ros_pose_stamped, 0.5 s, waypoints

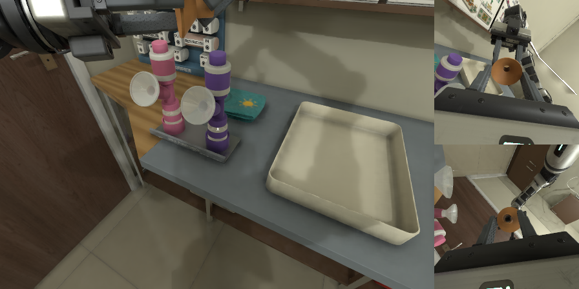R 414 -90 349, -29 82 -50, -86 0 50, 44. L 409 -41 347, 1 -100 0, -87 -1 50, 61. Base. Head -15 43. Camera 120 -21 395, 71 -19 -68, -26 -97 0
right_pose: {position: {x: 0.4137, y: -0.0899, z: 0.3494}, orientation: {x: -0.519, y: 0.692, z: 0.478, w: 0.151}}
right_gripper: {position: 0.0437}
left_pose: {position: {x: 0.4094, y: -0.0415, z: 0.3471}, orientation: {x: 0.614, y: -0.351, z: 0.357, w: 0.611}}
left_gripper: {position: 0.0609}
base: {forward: 0.0000, left: 0.0000, turn_left: 0.000}
head: {pan: -0.260, tilt: 0.752}

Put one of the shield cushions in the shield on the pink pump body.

right_pose: {position: {x: 0.4156, y: -0.1223, z: 0.3545}, orientation: {x: -0.519, y: 0.693, z: 0.477, w: 0.151}}
left_pose: {position: {x: 0.4097, y: -0.0329, z: 0.3481}, orientation: {x: 0.613, y: -0.352, z: 0.356, w: 0.611}}
left_gripper: {position: 0.0510}
base: {forward: 0.0000, left: 0.0000, turn_left: -0.001}
